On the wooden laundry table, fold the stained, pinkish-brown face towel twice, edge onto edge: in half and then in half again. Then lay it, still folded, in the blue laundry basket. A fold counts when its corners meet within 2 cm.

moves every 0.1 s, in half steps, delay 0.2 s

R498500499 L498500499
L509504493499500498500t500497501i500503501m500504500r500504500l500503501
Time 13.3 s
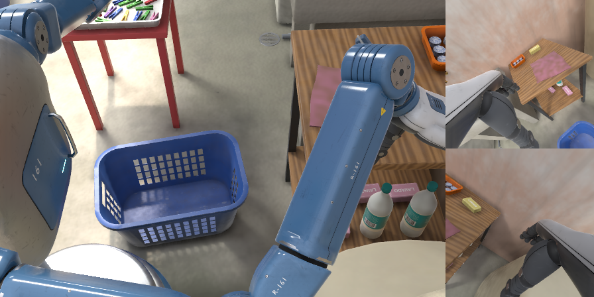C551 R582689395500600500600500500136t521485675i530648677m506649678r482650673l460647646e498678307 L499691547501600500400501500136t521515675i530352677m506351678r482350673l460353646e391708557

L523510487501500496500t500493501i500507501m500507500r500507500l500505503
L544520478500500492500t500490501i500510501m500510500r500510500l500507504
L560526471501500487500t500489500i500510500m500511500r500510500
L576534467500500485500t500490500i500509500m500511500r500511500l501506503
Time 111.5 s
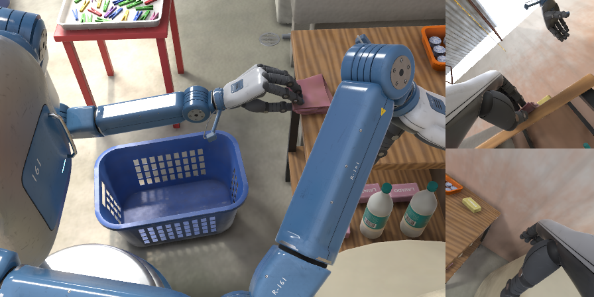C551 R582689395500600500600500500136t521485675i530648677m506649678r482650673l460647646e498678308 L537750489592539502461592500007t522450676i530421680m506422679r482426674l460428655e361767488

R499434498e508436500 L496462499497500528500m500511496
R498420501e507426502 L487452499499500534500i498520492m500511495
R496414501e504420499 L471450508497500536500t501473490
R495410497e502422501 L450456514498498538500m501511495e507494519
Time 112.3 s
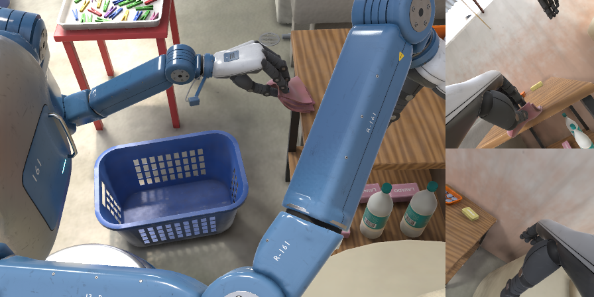C551 R582662395500600500600500500136t521484675i530648677m506649678r482650673l460647646e500653307 L524739493570572501428570497005t523450677i531423679m505424679r483431671l460428655e362765494

R499412498e488422509 L404532537500496531500i498519493
R499412496e488430516 L411554537499496525500
R497412497e490442525 L418572535498496517500
R496410499e490444530 L425582535501494510500t501472490
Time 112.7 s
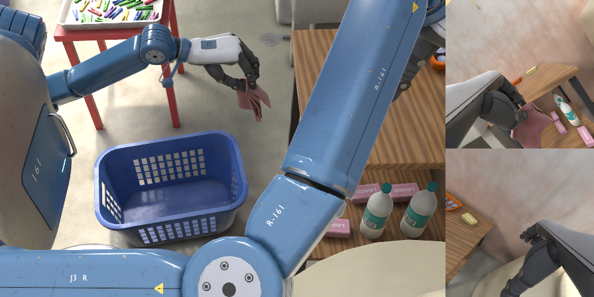C551 R582644395499600500600501500136t521484675i530648677m506649678r482650673l460647646e498637309 L503743501552585502415552495005t523449676i531423680m505424679r483432671l460428655e349756505

R498412499e485444529 L430592534500494508500
R497412497 L434594533500494506500i497519493
R498416499 L438594530500494506500
R498424499 L438594530i498520492
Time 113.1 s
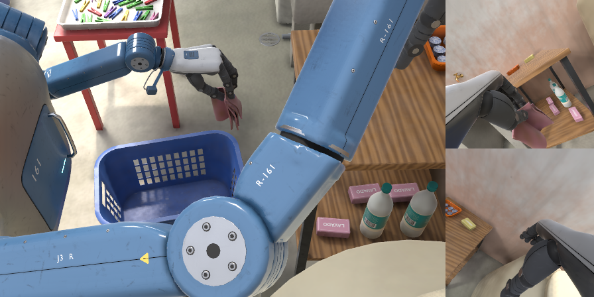C551 R582625395499600500600501501136t521484675i530648677m506649678r482650673l460647646e496624315 L489760508546589503412546492004t523449677i531423680m505424679r483432671l460428655e329749501

R498438499 L438594530500496506500m501511495
R497456497 L436594532500494506500
R497478497 L438592530500494506500
L438592530500494506500
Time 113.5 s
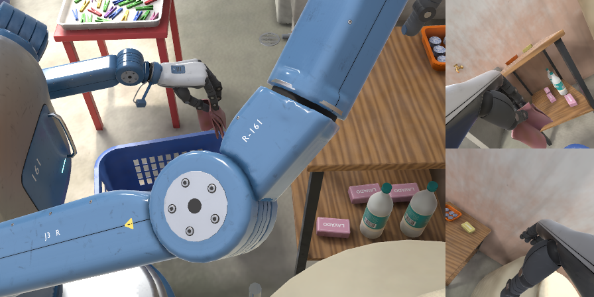C551 R582611395499600500600501501136t521484675i530648677m506649678r482650673l460647646e493614322 L476779514543590504410543489004t523449677i531423680m505425680r483432671l460428655e315742496

L441594529502494506500
L445596526500494506500
L448600523500496506500
L452602521500496506500
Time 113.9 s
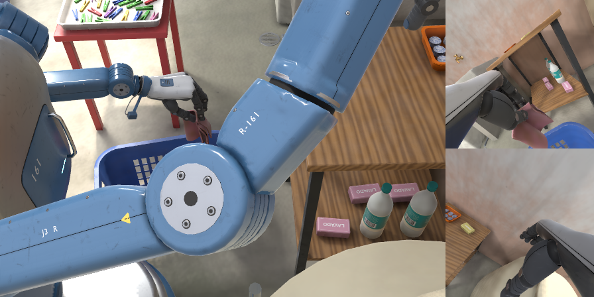C551 R582609395500600500600500500136t521484675i530648677m506649678r482650673l460647646e492612324 L464799521540592506410540485004t523449677i531423680m505425680r483432671l460428655e307736493

L457606518502496506500
L464608514501496504500
L471610508499498504500
L476612504499500504500
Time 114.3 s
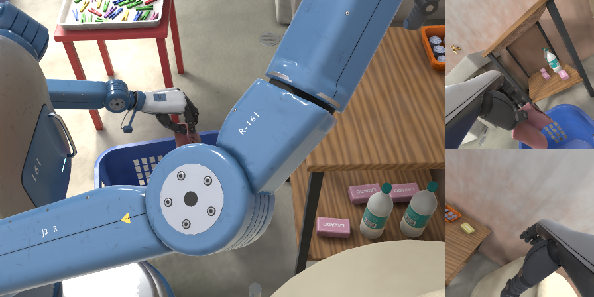C551 R582609395500600500600500500136t521484675i530648677m506649678r482650673l460647646e492612324 L455820525536593506409537482004t522450677i531423680m505425680r483432671l460428655e305734495

L482612503499500504500
L487612499499500504500
L491612496
L493614496502500506500
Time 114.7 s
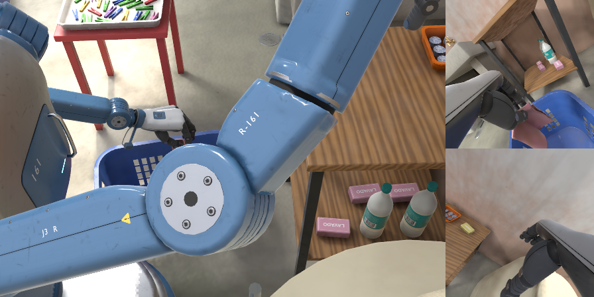C551 R582609395500600500600500500136t521484675i530648677m506649678r482650673l460647646e492612324 L451843527534594506408535482004t522450677i531423680m505425679r483432671l460428655e311736499

L491614496
L493610496499500504500
L493604496499500504500
L495592497
